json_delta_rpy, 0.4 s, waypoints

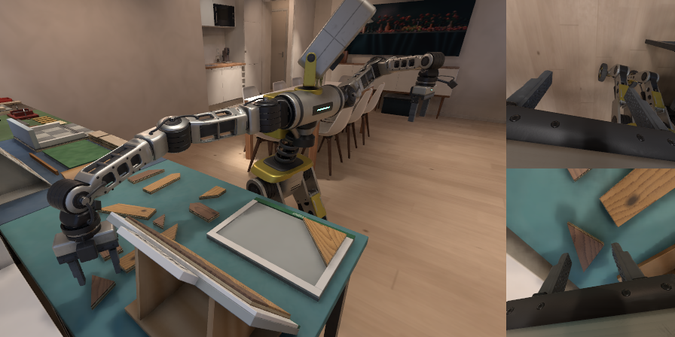R 86 -783 52, 0 0 -100, 23 97 0, 62. L 297 396 250, 0 0 -100, 0 -100 0, 110. Base. Camera 652 -800 531, -68 59 -44, 66 75 -1

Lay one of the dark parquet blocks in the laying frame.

{"right": {"position": {"x": 2.5, "y": -3.0, "z": -26.8}, "rotation": {"roll": -0.1, "pitch": 0.0, "yaw": 0.0}}, "left": {"position": {"x": 0.0, "y": 0.0, "z": 0.1}}}
